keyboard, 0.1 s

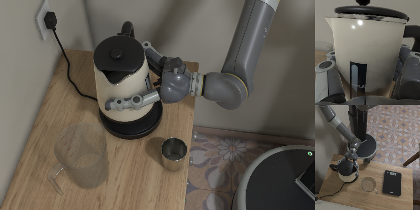R -93 713 591, -99 0 14, 14 -12 98, 132, tips 0 -85 178, 30 67 178, 0 70 178, -30 73 179. Camera 886, 0 82 58, 100 0 0

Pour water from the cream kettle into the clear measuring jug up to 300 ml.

> a5 r6 s3 i3 x16 ring 0 1 0
